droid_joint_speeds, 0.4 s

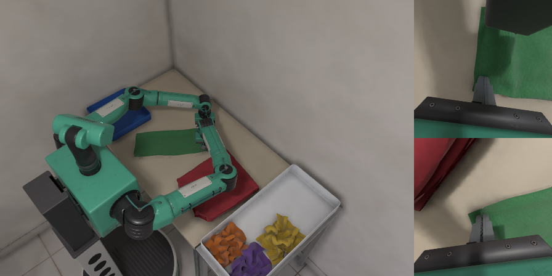R joints 79 11 -96 71 -99 73 -166, 665 19 15, 7 8 -99, -74 67 0, 2. L joints 80 14 -98 52 -85 76 87, 741 105 15, -6 -8 -99, -76 65 -1, 0. Torso joints 642. Base. Camera -114 -799 1543, 43 44 -79, 72 -69 0

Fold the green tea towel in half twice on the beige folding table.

[0.00, 0.00, 0.00, 0.00, 0.00, 0.00, -0.01, 0.93, 0.00, 0.01, 0.00, 0.01, 0.00, 0.00, 0.01, 0.94, 0.000, 0.000, 0.000, 0.000]
